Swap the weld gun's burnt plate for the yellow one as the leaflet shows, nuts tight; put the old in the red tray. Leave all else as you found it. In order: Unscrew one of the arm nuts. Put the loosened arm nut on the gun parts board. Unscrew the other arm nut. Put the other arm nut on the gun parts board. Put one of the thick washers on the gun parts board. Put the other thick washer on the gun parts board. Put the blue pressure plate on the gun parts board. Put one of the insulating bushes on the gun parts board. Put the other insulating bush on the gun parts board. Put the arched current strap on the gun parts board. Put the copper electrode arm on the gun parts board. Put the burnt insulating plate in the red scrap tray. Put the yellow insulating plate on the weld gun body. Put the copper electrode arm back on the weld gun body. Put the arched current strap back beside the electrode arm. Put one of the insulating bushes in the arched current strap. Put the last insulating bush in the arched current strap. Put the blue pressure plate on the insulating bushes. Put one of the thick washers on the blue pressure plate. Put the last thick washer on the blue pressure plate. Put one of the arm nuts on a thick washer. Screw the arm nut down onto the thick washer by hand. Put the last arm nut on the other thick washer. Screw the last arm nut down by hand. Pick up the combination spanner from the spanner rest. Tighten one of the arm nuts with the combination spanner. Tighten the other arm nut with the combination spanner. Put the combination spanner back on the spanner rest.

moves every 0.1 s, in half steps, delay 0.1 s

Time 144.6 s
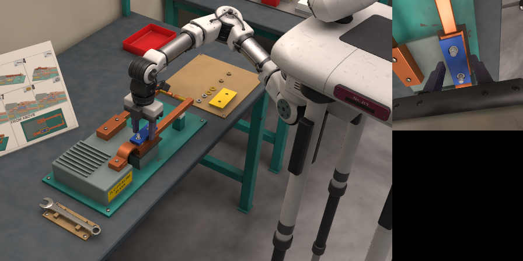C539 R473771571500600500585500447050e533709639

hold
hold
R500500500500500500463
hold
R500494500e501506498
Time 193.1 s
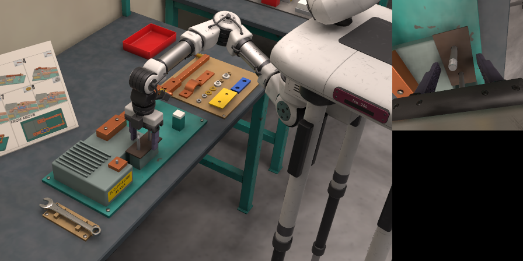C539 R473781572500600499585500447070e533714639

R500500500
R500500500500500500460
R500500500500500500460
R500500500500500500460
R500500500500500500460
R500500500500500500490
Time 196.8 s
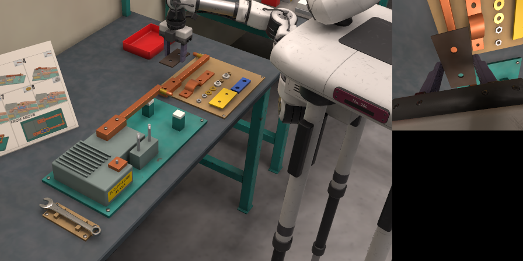C539 R494766677500600499585499447057e581718657

R521508606
R516506585502502501500
R509504557
R503502528
R500500510
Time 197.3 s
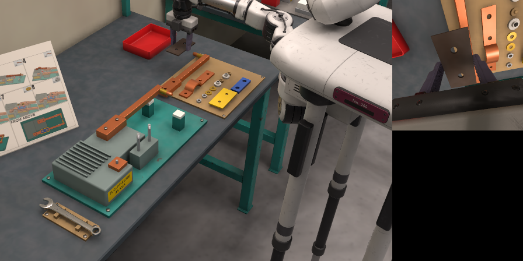C539 R498768698500600499584500446057e578720658

hold
hold
B503499500
B513497500
B528493500
B542490500
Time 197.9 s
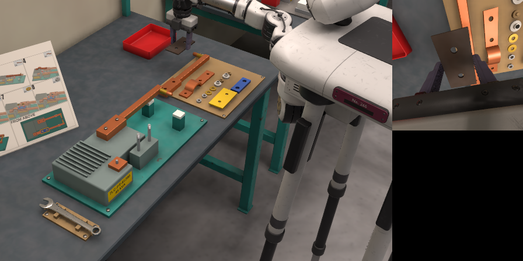C539 R497768700500600500584500446057e577720659

B553488500
B559487499
B560486499
B557487500
B549488500
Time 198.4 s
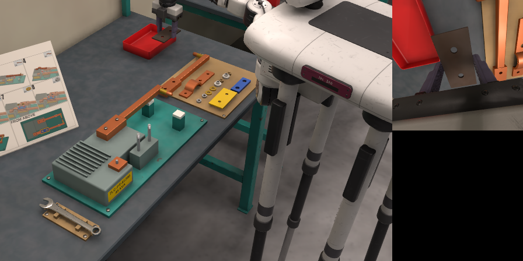C539 R482768723500600500584500446057e562720682

B538491500
R501496498 B524494500
B510498500
hold
hold
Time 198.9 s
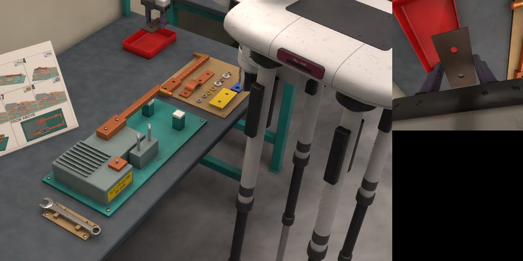C539 R472769738500600499584499446057e552720697

hold
hold
hold
hold
R492508510
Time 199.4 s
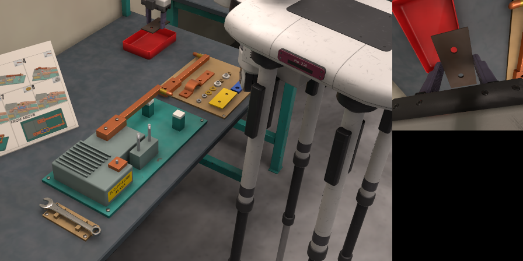C539 R472768737500600500584500446057e552720696

R481518523
R467536541
R458552549
R465574541
R478588528
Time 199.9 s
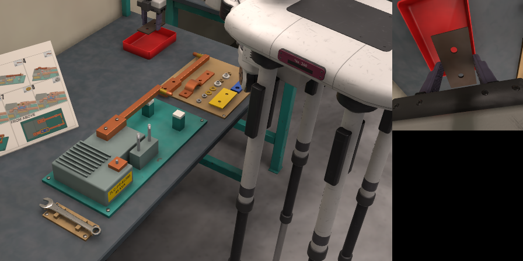C539 R467775745500600499584499446057e541724695

R491588512502500501500
R497578505
R500554500
R500534500
R500520500
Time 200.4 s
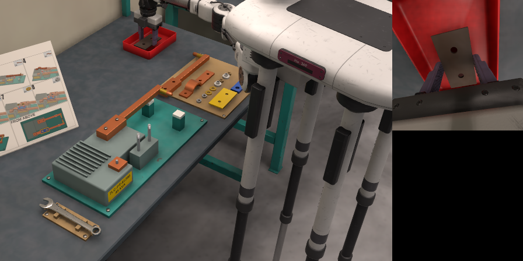C539 R464795748500600500584500446057e537734695

R500514500
R500508500
hold
R500500500
hold
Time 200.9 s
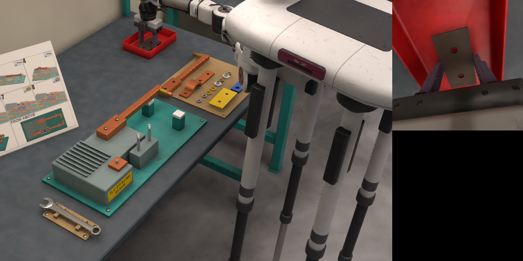C539 R464799748500600500584500446057e537735695

R500500500500500500511
hold
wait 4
R500498500
R500484500
R500466500
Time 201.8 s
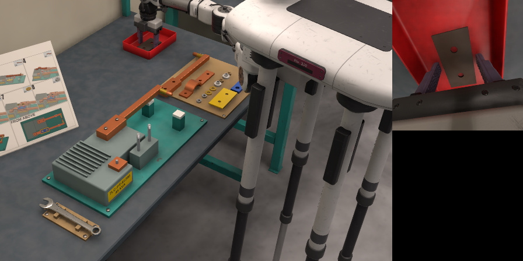C539 R464798748500600500584500446068e537735695

R500446500
R503432497
R513426487
R526428471
R546456450
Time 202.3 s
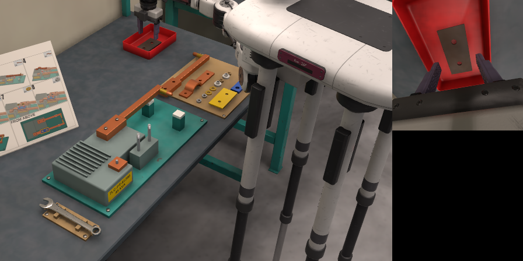C539 R464785747500600500584500446068e539728695

R560488432500498498500
R568508424
R570510422498500500506
R571510419498500500500
R571512419498500499500
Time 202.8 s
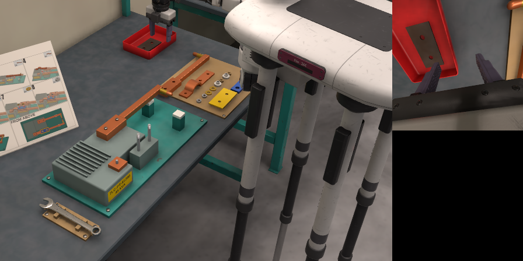C539 R479780731500600501585501447068e563724697

R570512422
R570512422e582506483
R570510422e582512481
R570510422e581510477
R568510422
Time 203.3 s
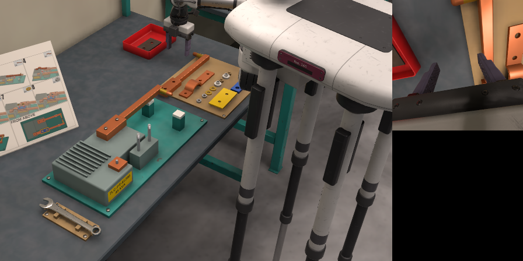C539 R497782710500600501585501447074e586725693

R564514425
R550508443
R534506461
R516504482
R507502494
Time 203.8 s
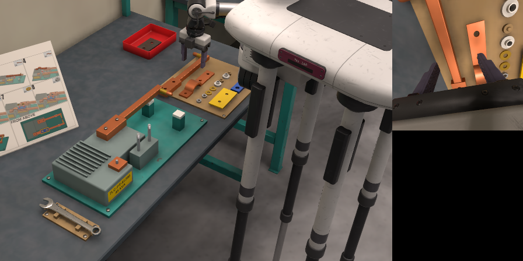C539 R511784694499600501585501447074e602726687

hold
hold
B499500500
B492502500
B479505500
B463508500
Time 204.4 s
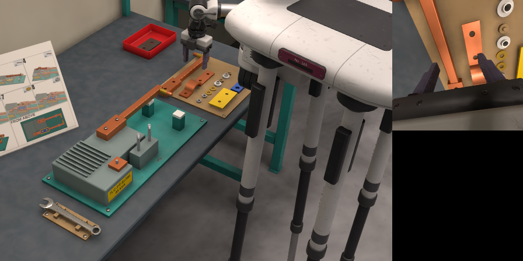C539 R512784693500600500585500447074e603726685

B451510500
B443512499
B439513499
B440513499
B447511500
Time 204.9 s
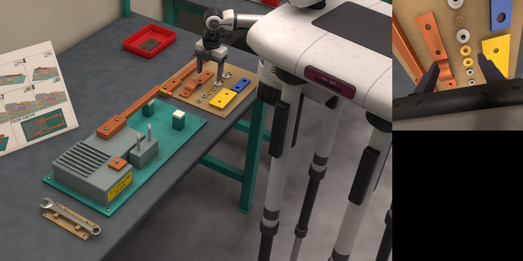C539 R527784672500600500584500446074e618726665

B458509500
B471506500
B486503500
hold
hold
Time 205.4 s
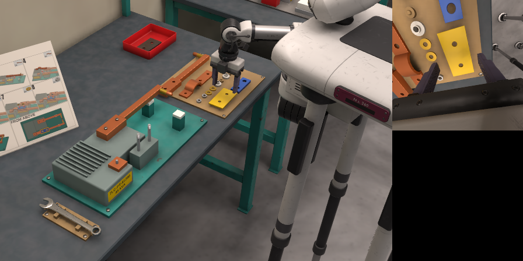C539 R539783655499600501584501446074e629726648

R498502500
hold
hold
hold
R500512500
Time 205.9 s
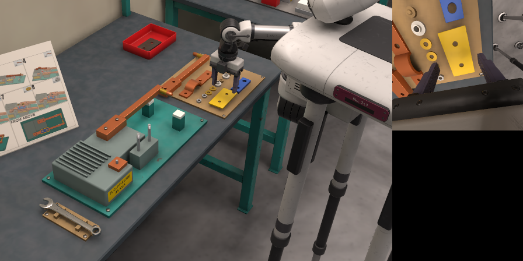C539 R539784656500600500584501446074e629726649

R500524498500498498500
R501540496500494498500
R501548496500494500500
R501544498
R500532498
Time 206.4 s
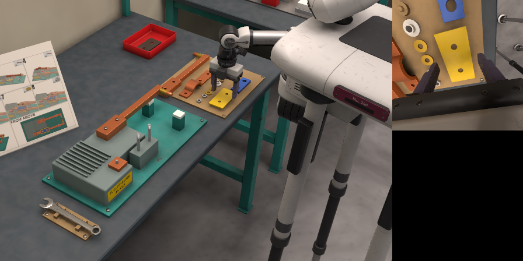C539 R539791655500600500586500449074e629729649

R500516500
hold
R500500500
R500500500500500500460
R500500500500500500460
R500500500500500500460
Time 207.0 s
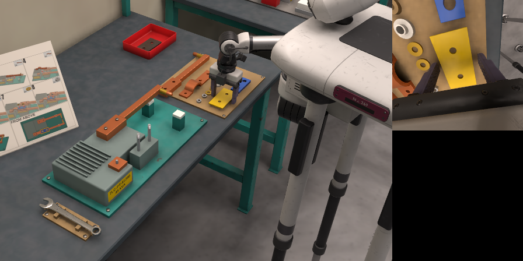C539 R539795655500600500586500449074e629731649

hold
R500500500500500500460
R500500500500500500490
R500500500500500500490
R500494500500500500490
R500488500
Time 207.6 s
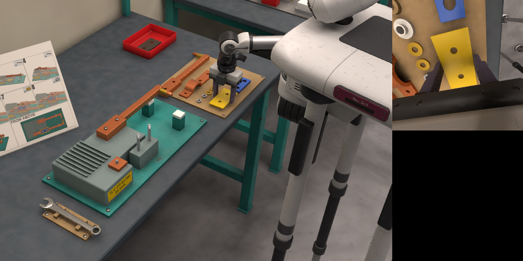C539 R539795655500600500586500449057e629731649

R500476500
R498466500
R498440499
R497418497
R491402488
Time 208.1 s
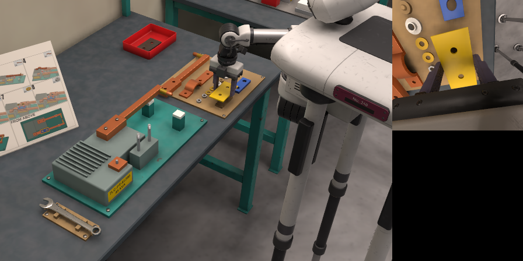C539 R538785655500600500586500449057e629727649

R481402474
R464416453
R450438436
R441464424
R435484417498502500500
